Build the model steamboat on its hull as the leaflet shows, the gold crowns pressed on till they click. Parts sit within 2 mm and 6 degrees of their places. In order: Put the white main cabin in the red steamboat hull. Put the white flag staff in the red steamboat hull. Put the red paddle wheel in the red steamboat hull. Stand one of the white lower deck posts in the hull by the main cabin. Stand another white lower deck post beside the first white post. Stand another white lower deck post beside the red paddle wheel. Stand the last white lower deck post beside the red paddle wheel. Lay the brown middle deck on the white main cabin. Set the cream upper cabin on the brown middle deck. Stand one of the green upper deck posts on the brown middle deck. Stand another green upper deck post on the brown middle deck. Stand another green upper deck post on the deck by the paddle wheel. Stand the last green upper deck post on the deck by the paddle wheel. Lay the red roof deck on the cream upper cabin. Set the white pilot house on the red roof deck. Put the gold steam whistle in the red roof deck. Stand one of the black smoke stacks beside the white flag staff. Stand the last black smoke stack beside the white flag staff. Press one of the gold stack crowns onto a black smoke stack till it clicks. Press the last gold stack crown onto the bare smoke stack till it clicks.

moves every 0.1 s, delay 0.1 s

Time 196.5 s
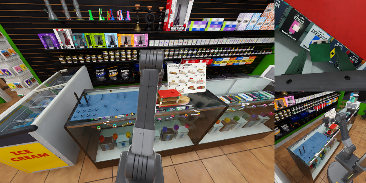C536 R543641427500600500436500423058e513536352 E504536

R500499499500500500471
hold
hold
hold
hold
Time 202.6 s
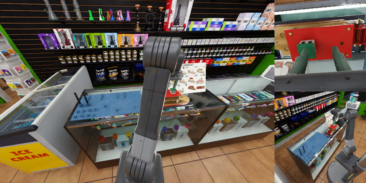C536 R561604401500600501401500485048e515521324 E504536

R451509480
R451511480
R451511480
R451511480
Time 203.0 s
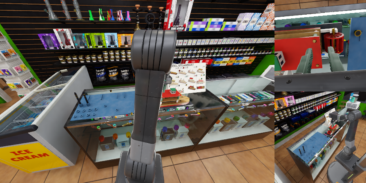C536 R541608393500600501401501485031e507516313 E504536

R451511479
R451511480
R452512480
R452513480499500500500
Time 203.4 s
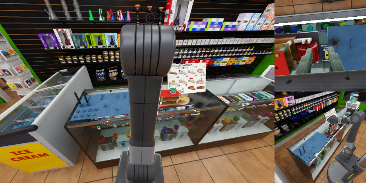C536 R520613385501600501401501485031e501514303 E504536

R453515481
R454519482
R458522483
R465525486
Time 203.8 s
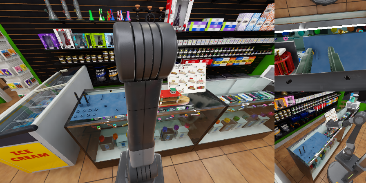C536 R500620377501600500401501485031e499514298 E504536

R474526489
R484524494
R492520497
R498511499
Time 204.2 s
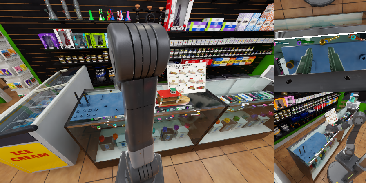C536 R488631372501600500401501485031e496514301 E504536

R500503499
hold
hold
hold
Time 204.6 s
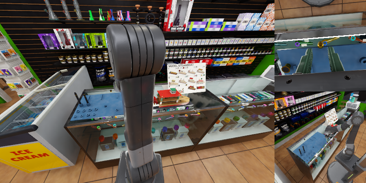C536 R487633372501600500401501485031e496514303 E504536

hold
R501500500
hold
hold
R500500500
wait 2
R500507500
R499515501
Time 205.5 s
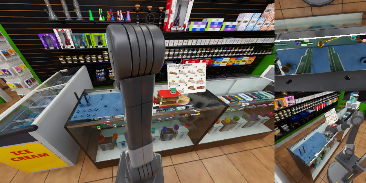C536 R487634372501600500401501485031e496514303 E504536

R499520501
R500519500
R500516499
R500511499
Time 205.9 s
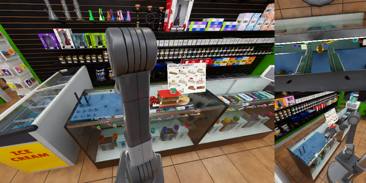C536 R487642373501600500401501485031e493516309 E504536

R500506500
hold
R501500499
R501499499500500500476
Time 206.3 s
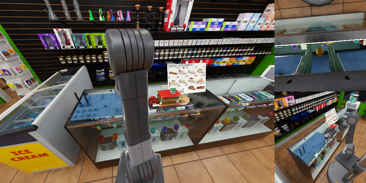C536 R487644373501600500401501485031e492516312 E504536

hold
hold
hold
hold
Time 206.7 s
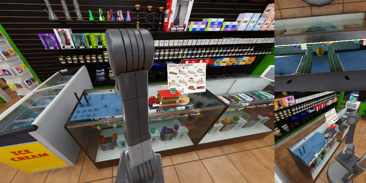C536 R487644373501600500401501485018e492516312 E504536

hold
R500499499
R500495499
R500491499
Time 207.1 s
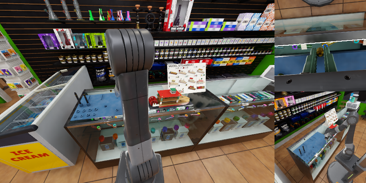C536 R487644372501600500401501485013e492516312 E504536

R500488500
R500487500
hold
R501497499
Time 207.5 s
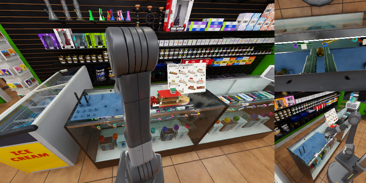C536 R487639373501600500401501485013e494515308 E504536

hold
hold
R503489501
R508477503
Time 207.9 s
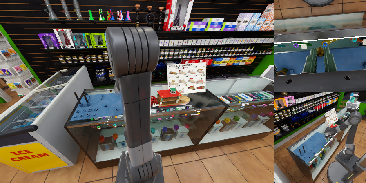C536 R487639372501600500401501485013e494515307 E504536

R516471507
R524472511
R533474516
R540475519500500500500
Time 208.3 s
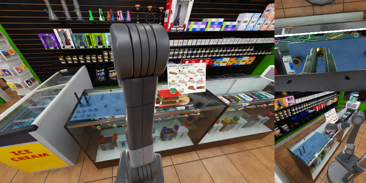C536 R495627376500600500401500485013e497514302 E504536

R544478521
R545481522
R546483522
R547484522
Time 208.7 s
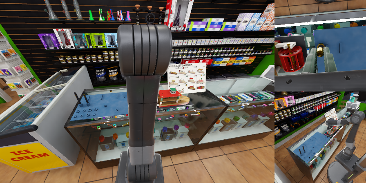C536 R513618385500600500401500485013e500514305 E504536

R547485522
R547485522
R546486522
R543487521499500499500
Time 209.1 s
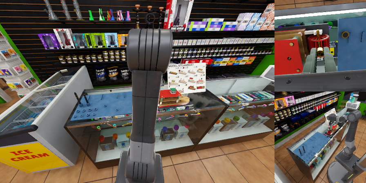C536 R534611395500600500401500485013e504516313 E504536

R537491517
R529496513500500500500
R518504507
R508510503
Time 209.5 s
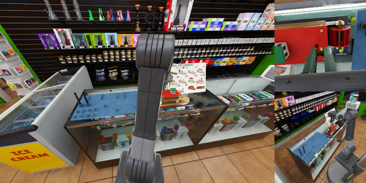C536 R548608402500600499401499485013e510519323 E504536

hold
R499502499
hold
hold
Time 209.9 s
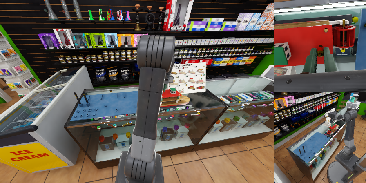C536 R549611402500600499401500485013e511520325 E504536

hold
hold
R499499499
hold
hold
R499499499
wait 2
R499504498501500500500
R499508498502500499500
R500508498
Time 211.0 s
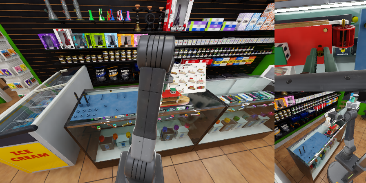C536 R549612402500600499401500485013e511520325 E504536

R500505499501500500500
R500506499
R499506498
R499504498
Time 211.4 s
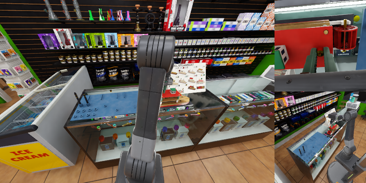C536 R549615402500600501401500485013e511520325 E504536

R499501499
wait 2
R500500499500500500515
R500500499500500500509
hold
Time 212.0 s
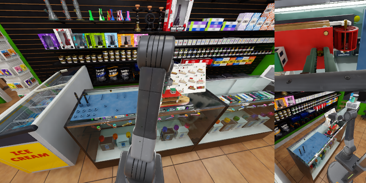C536 R549616402500600501401500485013e511520325 E504536

hold
hold
R499500499
hold
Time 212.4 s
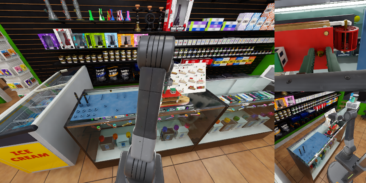C536 R549616402500600501401500485022e511520325 E504536

hold
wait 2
R499489499
R498480499
R491479498
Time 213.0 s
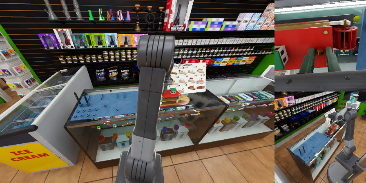C536 R549613402500600501401500485022e511520325 E504536

R481484498
R467489498
R456493498500500500507
R449495498
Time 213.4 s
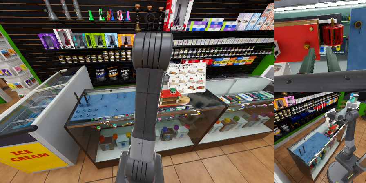C536 R539608402500600501401501485022e508518320 E504536

R446496497
R444496497
R444496497
R445496498
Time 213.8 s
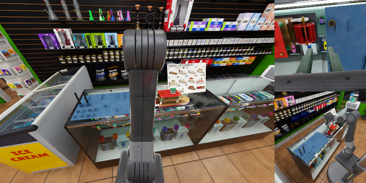C536 R516606401501600501401501485029e501517315 E504536

R445496498
R445497498
R445497498
R445497498
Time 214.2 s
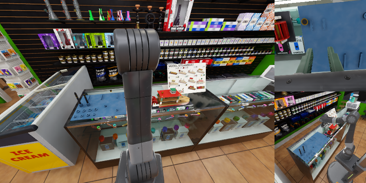C536 R492605401501600501401501485029e496516313 E504536

R445496498
R445496498
R445496497
R445496498
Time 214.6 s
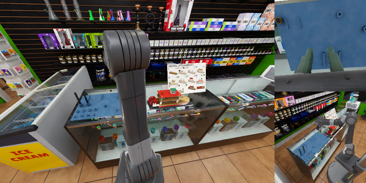C536 R469603400501600501401501485029e490517313 E504536

R445497498
R445497498
R446496498
R446496498
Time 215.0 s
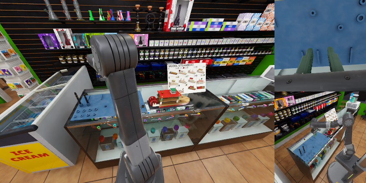C536 R445602399501600501401501485029e482519317 E504536

R446496497
R445496497
R446496498
R446497498499500501500
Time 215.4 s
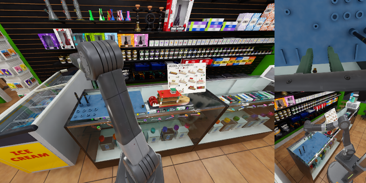C536 R421600399501600501401501485029e471523321 E504536

R447497498
R451498498
R457499497
R468503498
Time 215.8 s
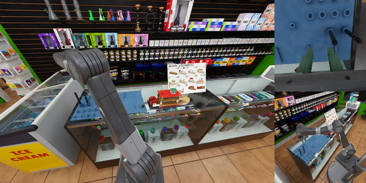C536 R399600398501600500401501485029e458530326 E504536

R480507499
R492505499
hold
hold
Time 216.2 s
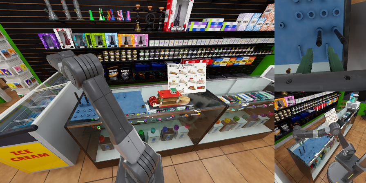C536 R391602398500600500401500485029e452535328 E504536

R501499499
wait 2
R502499499
R503499498
hold
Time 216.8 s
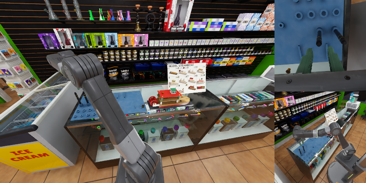C536 R392602398500600500401500485029e452534328 E504536

hold
hold
R502509498
R503519497501500501500
R502525497
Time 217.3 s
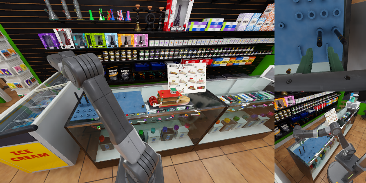C536 R392603398500600500401500485029e452534328 E504536

R501526498
R501527499
R501525499
R501520499
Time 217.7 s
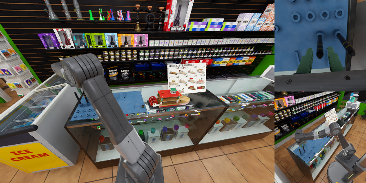C536 R392615397499600501401500485029e451535328 E504536

R501515499
R501508499
hold
hold
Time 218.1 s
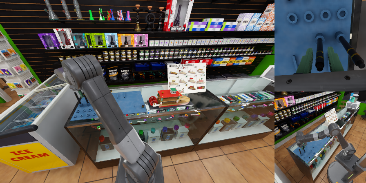C536 R392622397499600501401500485029e450536329 E504536

R501498499500500500471
hold
hold
hold
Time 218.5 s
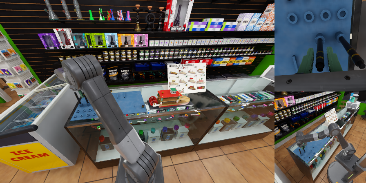C536 R392621397499600501401500485015e450536329 E504536

R501498499
R501493499
R501487499
R501482499
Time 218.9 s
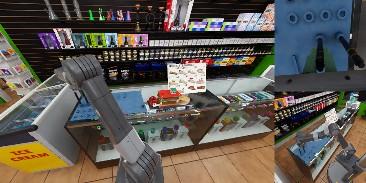C536 R392621397500600501401500485013e450536329 E504536

R501479499
R501481499
R501485499
hold
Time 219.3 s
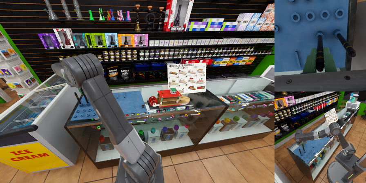C536 R392613397500600501401500485013e452534328 E504536

R501497499
R501499499
hold
R502497499
R503488499
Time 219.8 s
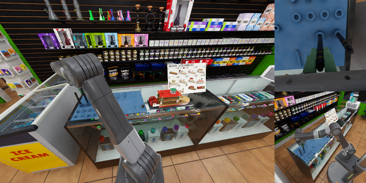C536 R392611397500600501401500485013e452534328 E504536

R506477500
R512472500
R520472501
R529474502
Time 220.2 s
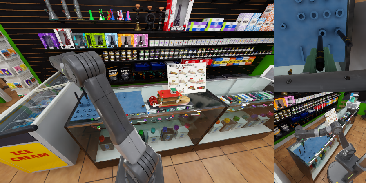C536 R396602397499600501401500485013e454532327 E504536

R536476502
R544480502
R550482503
R554485503
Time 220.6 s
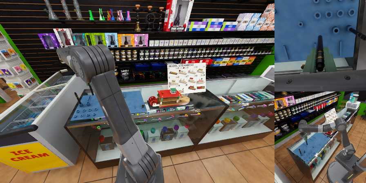C536 R412593399499600501401499485013e464527324 E504536

R555488503
R556491503
R556492504
R556493504
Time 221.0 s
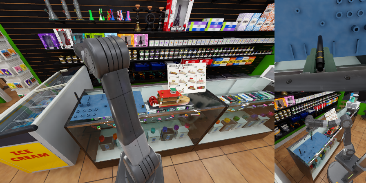C536 R435588400499600501401499485013e476521319 E504536

R556494504
R557494503
R557494503
R556494503
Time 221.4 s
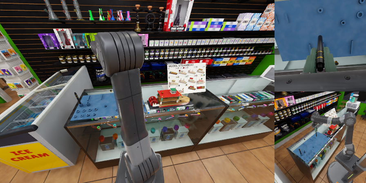C536 R458586402499600501401499485013e486518315 E504536

R556494504
R556493504
R556494503
R556494503
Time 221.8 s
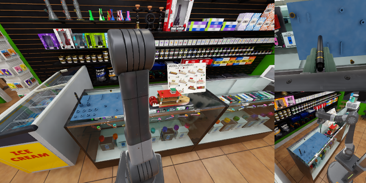C536 R482583404499600501401499485013e493516312 E504536

R556494504
R556494504
R556495504
R555494504
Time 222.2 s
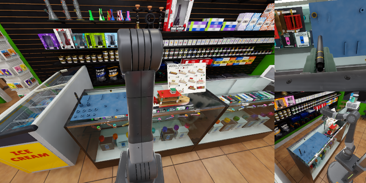C536 R506581406499600501401499485013e498516313 E504536

R555494504
R555494504
R556495503
R556496503
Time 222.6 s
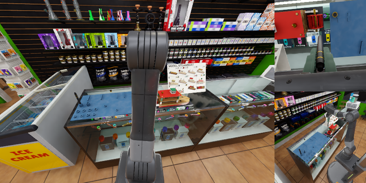C536 R529579408499600501401499485013e504517317 E504536

R555496503
R555497503
R555498504
R555500504
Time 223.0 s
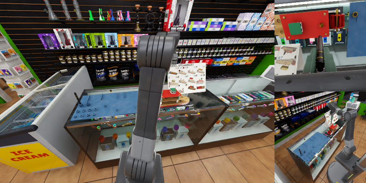C536 R553578409499600501401499485013e511520325 E504536

R554502503
R553505502
R550508503
R543512503
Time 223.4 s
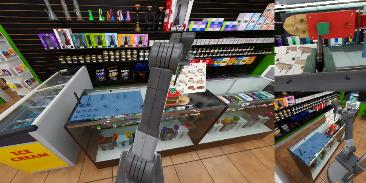C536 R576579411499600501401499485013e522526334 E504536

R535516501
R524519500
R515522500
R507527500
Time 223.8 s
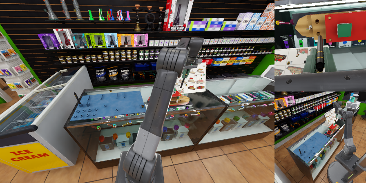C536 R590587412499600501401499485013e531532340 E504536

R502529500
R499525499
R498519499
R498510499
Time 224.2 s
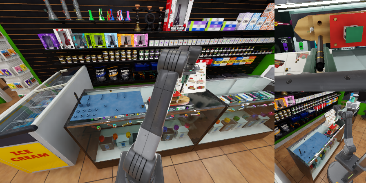C536 R592599412499600500401499485013e532533341 E504536

hold
hold
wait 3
R497499499
hold
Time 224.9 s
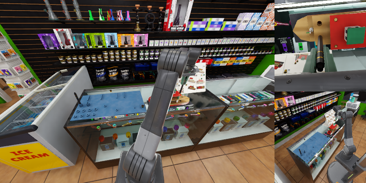C536 R591600412499600501401500485013e532533341 E504536

hold
hold
R498500503500500499509
R497502505
R497505504
